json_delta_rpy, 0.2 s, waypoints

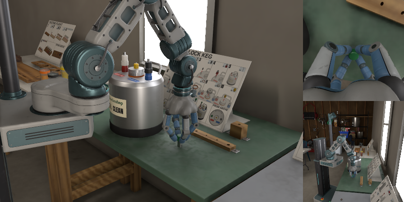R 462 -100 40, 0 0 -100, -17 -98 0, 20, tips 0 -19 156, 19 0 157, 0 20 157, -19 0 157. Base. Camera -64 -1020 554, 39 86 -34, 91 -41 1

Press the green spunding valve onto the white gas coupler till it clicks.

{"arm": {"position": {"x": 0.6, "y": 1.0, "z": 10.9}, "rotation": {"roll": 0.3, "pitch": -0.7, "yaw": 0.5}, "grip": 0.03, "thumb": {"thumb_x": 0.0, "thumb_y": 17.7, "thumb_z": -9.9}, "index": {"index_x": -29.7, "index_y": 0.0, "index_z": -17.7}, "middle": {"middle_x": 0.0, "middle_y": -27.8, "middle_z": -17.3}, "ring": {"ring_x": 28.8, "ring_y": 0.0, "ring_z": -17.7}}}
